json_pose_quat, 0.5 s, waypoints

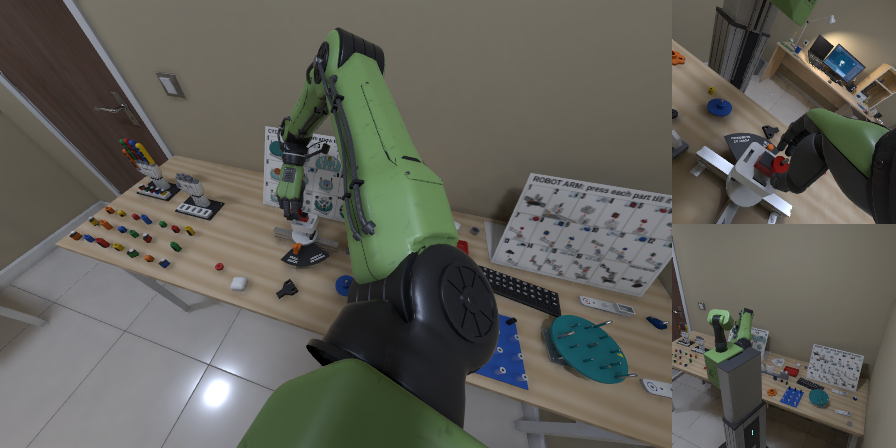R 440 -401 172, 0 2 -100, -32 95 2, 34, tips 15 22 124, 24 71 125, 7 71 125, -10 40 66. Base. Head -58 50. Camera 91 -66 668, 34 -54 -77, -85 -53 0
{"arm": {"position": [0.440, -0.401, 0.172], "rotation": [0.001, -0.160, 0.987, 0.010], "gripper": 0.034, "thumb": [0.015, 0.022, 0.124], "index": [0.024, 0.071, 0.125], "middle": [0.007, 0.071, 0.125], "ring": [-0.010, 0.040, 0.066]}, "base": [0.000, 0.000, 0.000], "head": [-1.011, 0.873]}

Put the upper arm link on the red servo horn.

{"arm": {"position": [0.440, -0.401, 0.222], "rotation": [-0.043, -0.155, 0.986, 0.034], "index": [0.024, 0.070, 0.125], "middle": [0.007, 0.070, 0.125]}}
